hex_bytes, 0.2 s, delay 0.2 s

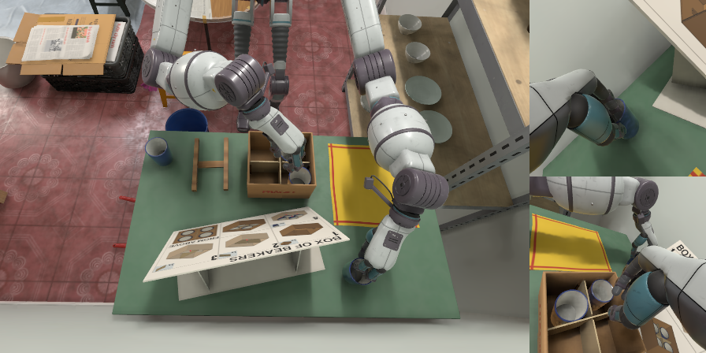R 79 671 342, 5 100 -7, 78 -8 -63, 20, tips 21 37 153, 29 78 154, 6 79 154. L 293 756 83, -4 99 -11, 33 11 94, 5, tips 22 -48 153, 30 -74 155, 6 -72 155. Base. Camera 835, 4 92 39, 100 -4 0

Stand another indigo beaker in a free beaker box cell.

6A45AC80382D8107CFD6880080080080080080080080080080B7D05AB800800800FF2800800800800800800800800800800800800
